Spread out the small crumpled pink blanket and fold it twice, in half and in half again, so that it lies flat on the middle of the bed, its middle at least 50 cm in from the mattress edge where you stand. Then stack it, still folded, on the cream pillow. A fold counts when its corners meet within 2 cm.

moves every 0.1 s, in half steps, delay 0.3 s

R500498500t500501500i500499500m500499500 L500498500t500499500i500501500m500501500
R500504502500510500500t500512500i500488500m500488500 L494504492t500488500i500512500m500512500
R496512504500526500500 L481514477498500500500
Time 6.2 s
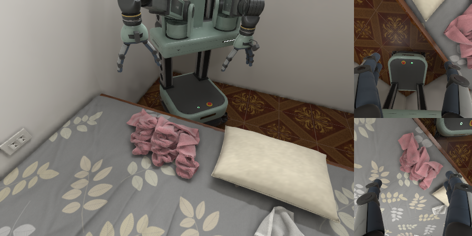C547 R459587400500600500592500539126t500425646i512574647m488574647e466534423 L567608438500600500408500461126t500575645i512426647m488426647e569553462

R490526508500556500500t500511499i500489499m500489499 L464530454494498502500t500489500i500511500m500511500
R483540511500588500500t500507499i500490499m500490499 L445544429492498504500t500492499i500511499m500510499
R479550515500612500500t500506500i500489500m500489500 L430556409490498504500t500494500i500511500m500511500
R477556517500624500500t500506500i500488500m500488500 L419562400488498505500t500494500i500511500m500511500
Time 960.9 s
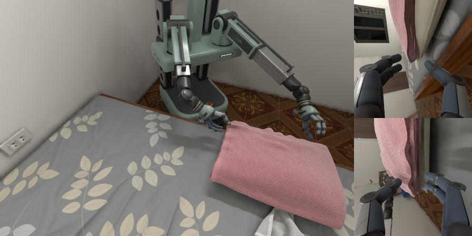C547 R555668394581547464457588519046t500468645i512531646m488531646e504631440 L666668382498530405500595530046t500532645i512469646m488470646e652641459

R533500480
R523496487
R512490493
R504486498
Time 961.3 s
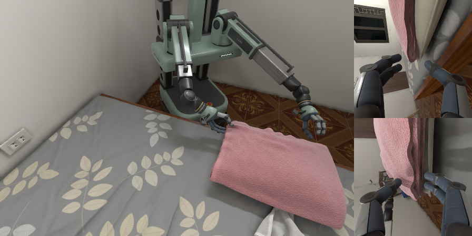C547 R559668392581547464457588519046t500468645i512531646m488531646e507631438 L666668382498530405500595530046t500532645i512469646m488470646e652641459

R504484500
R504480500
R504480498
hold
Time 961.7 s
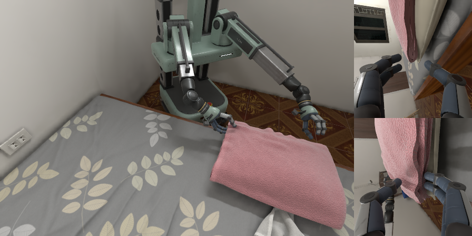C547 R562667391581547464457588519046t500468645i512531646m488531646e509630436 L666668382498530405500595530046t500532645i512469646m488470646e652641459

R502492500
hold
hold
hold
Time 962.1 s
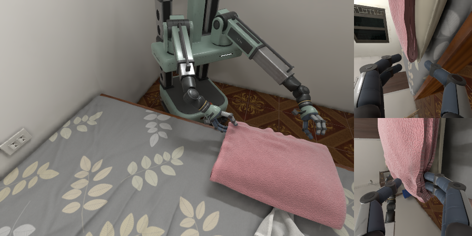C547 R562664390581547464457588519046t500468645i512531646m488531646e509628436 L666668382498530405500595530046t500532645i512469646m488470646e652641459

R498496500
R496494500
R494492502
R494492502
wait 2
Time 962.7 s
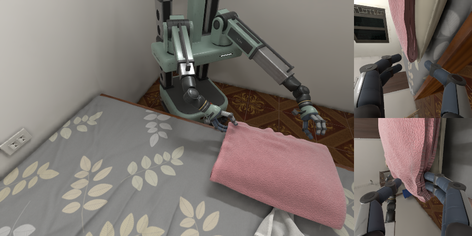C547 R562664391581547464457588519046t500468645i512531646m488531646e509628436 L666668382498530405500595530046t500532645i512469646m488470646e652641459

R500496500
hold
hold
hold
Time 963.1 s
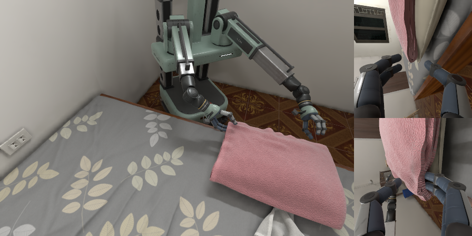C547 R561663391581547464457588519046t500468645i512531646m488531646e509627437 L666668382498530405500595530046t500532645i512469646m488470646e652641459

R500494500
R498488502
R498484502
R498484502
R498488502
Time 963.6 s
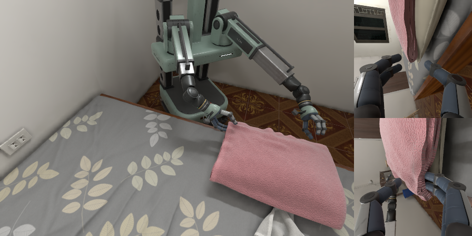C547 R561662391581547464457588519046t500468645i512531646m488531646e509627437 L666668382498530405500595530046t500532645i512469646m488470646e652641459

hold
hold
R500498500
hold
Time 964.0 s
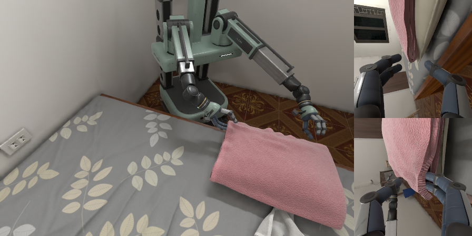C547 R561660391581547464457588519046t500468645i512531646m488531646e509625437 L666668382498530405500595530046t500532645i512469646m488470646e652641459

hold
R506498500
R510500498
R514500497
R514500497
R516500501t500504500i500497500m500497500
R516498503500500498500t500501500i500500501m500500501
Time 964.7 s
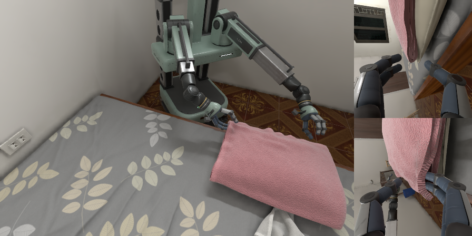C547 R562660391581547463457588519046t500468645i512531646m488531646e510625437 L666668382498530405500595530046t500532645i512469646m488470646e652641459

R516498505498500496500t500504500i500497500m500497500
R514498505498500496500t500501500i500499500m500499500
R514498505498500496500t500499500
R514498505t500499500
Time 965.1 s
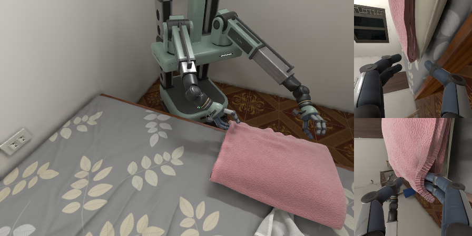C547 R565660391581546464458589519043t500470645i512530647m488530647e511625437 L666668382498530405500595530046t500532645i512469646m488470646e652641459

R510498504
R506498502
R502498500500500498500
hold
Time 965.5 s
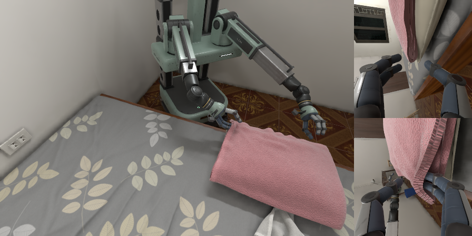C547 R567660392582544463460590518042t500470645i512529647m488529647e513626438 L666668382498530405500595530046t500532645i512469646m488470646e652641459

hold
hold
hold
hold
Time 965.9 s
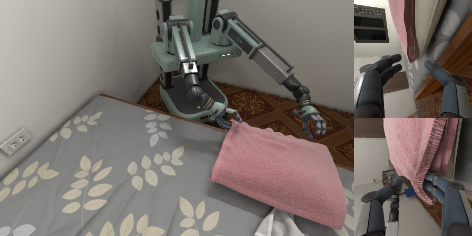C547 R568660392582544463460590518042t500470645i512529647m488529647e513626438 L666668382498530405500595530046t500532645i512469646m488470646e652641459

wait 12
R500500502500500502500t500501500i500499500m500499500
R498502502t500504499i500496499m500497499
R498504502t500505500i500495500m500495500
R498504500502500502500t500502500i500498500m500498500
R498504500t500505499i500496499m500496499
R498504502502500504500t500504500i500495500m500496500
R498504502
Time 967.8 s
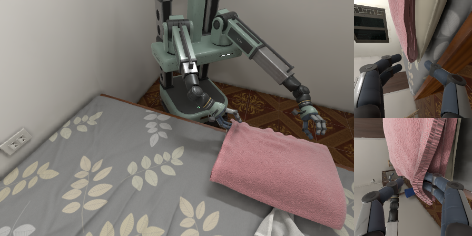C547 R568661392582544463460590518037t500473645i512526646m488527646e513626438 L666668382498530405500595530046t500532645i512469646m488470646e652641459

R498504502500500504500t500503501m500496501
R498504502t500504500i500496500m500496500
R498504502500500502500t500504500i500495500m500496500
R498504502502500502500t500505500m500495500
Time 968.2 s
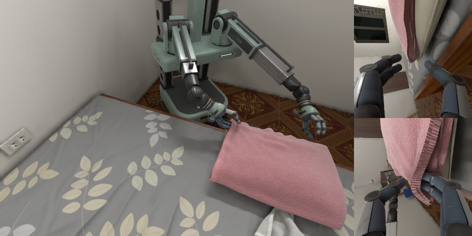C547 R567662392581546463458589519027t500477645i512521646m488522646e513626438 L666668382498530405500595530046t500532645i512469646m488470646e652641459

R498504500502500504500t500504500i500495500m500495500
R496504500t500504500i500495500m500496500
R498504502t500504500i500495500m500495500
R496504502500500502500t500504500i500495500m500495500
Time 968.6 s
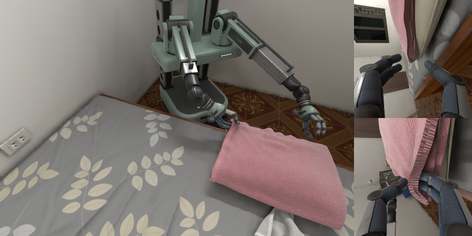C547 R567663393580547464457588519018t500482645i512517646m488518646e513626438 L666668382498530405500595530046t500532645i512469646m488470646e652641459

R498504502502500502500t500504500i500495500m500495500
Rt500504500i500495500m500495500
Rt500504500i500495500m500495500
Rt500505500i500494500m500495500
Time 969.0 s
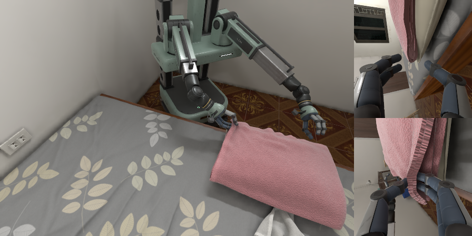C547 R566664393580549464455587520010t500486645i512513647m488513647e513626438 L666668382498530405500595530046t500532645i512469646m488470646e652641459

Rt500505500i500494500m500494500
Rt500506499i500493499m500494499
Rt500502499i500491499m500493499
Rt500504498i500494498
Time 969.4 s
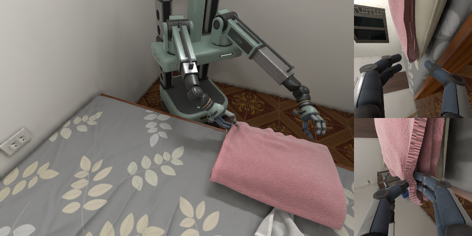C547 R566664393579550464455587520003t500489646i512509648m488509647e513626438 L666668382498530405500595530046t500532645i512469646m488470646e652641459

Rt500508497i500493497m500494498
Rt500512495i500492495m500492496
Rt500513495i500491496m500492496
Ri500491496
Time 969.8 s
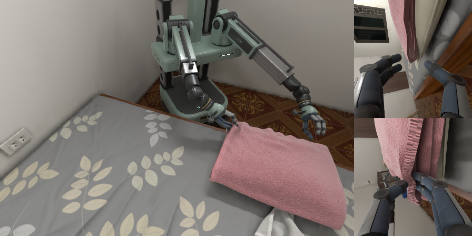C547 R566664393579550464455587520002t500488647i512506648m488507648e513626438 L666668382498530405500595530046t500532645i512469646m488470646e652641459

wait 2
R496490502496500496500
R492478504493500488500
R488470507491500482500
R486466507491500478500
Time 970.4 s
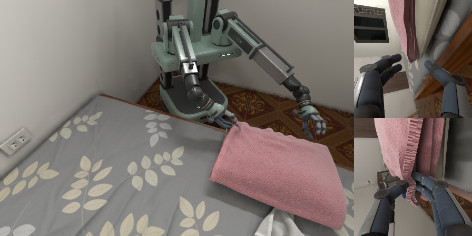C547 R566664393579550464455587520000t500489647i512506648m488507648e513626438 L666668382498530405500595530046t500532645i512469646m488470646e652641459

R490474510493500482500
R495486514493500486500
R501494518496500490500
R503498518496500492500
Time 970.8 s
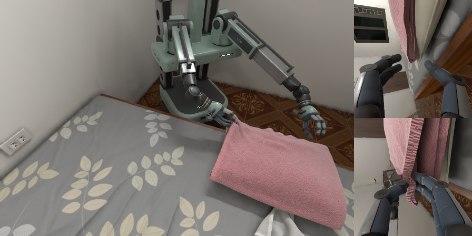C547 R565660394583541462462591517000t500489647i512506648m488507648e510627440 L666668382498530405500595530046t500532645i512469646m488470646e652641459

R503498518498500492500
R503500518498498492500
R501500514
R500498508498500498500
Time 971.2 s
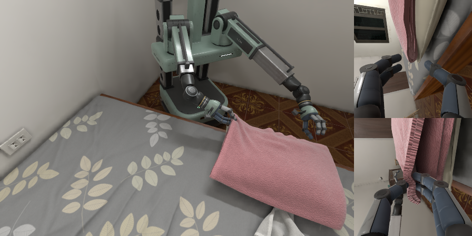C547 R564658397586533461469594513000t500489647i512506648m488506648e508629444 L666668382498530405500595530046t500532645i512469646m488470646e652641459

hold
hold
hold
hold
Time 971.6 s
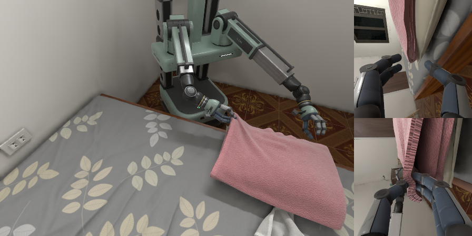C547 R565658399587531461472595512000t500489647i512506648m488506648e508630445 L666668382498530405500595530046t500532645i512469646m488470646e652641459

hold
R500500502
hold
hold
R500498502
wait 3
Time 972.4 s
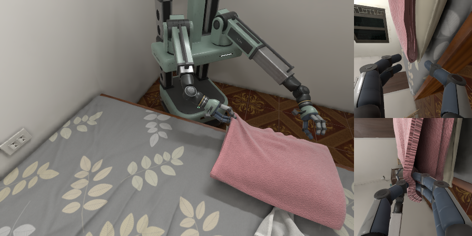C547 R565658399587531461472595512000t500489647i512506648m488506648e508630446 L666668382498530405500595530046t500532645i512469646m488470646e652641459

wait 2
R502508502502500506500
R506516502507500512500
R508522502507500516500
R508524502507500518500
R508526502507500518500
R508524502509500516500
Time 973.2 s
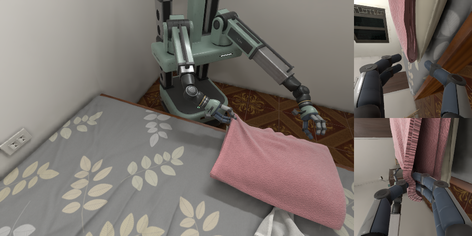C547 R565660399585535462468594514000t500489647i512506648m488506648e509630446 L666668382498530405500595530046t500532645i512469646m488470646e652641459

R506516502507500512500
R502508502
hold
hold
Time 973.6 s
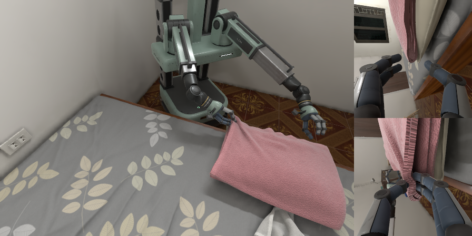C547 R567665399581545463458589519000t500489647i512506648m488507648e513629445 L666668382498530405500595530046t500532645i512469646m488470646e652641459

hold
R498498496
R496496494
R496496492
R496496490
R496496490
